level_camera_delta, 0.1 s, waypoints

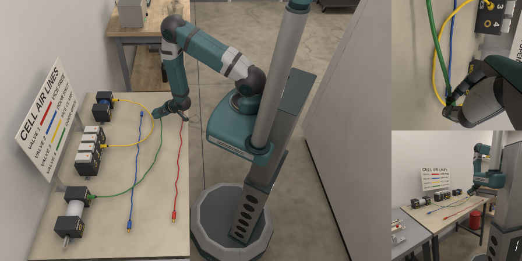R -184 1031 1022, -17 67 72, -92 15 -36, 4, tips 15 32 124, 16 58 125, 7 44 64. Base. Camera 1107, 1 75 66, 100 -1 0

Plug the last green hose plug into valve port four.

R476486476511478488496t503525491i505478490m500501499 B500500500
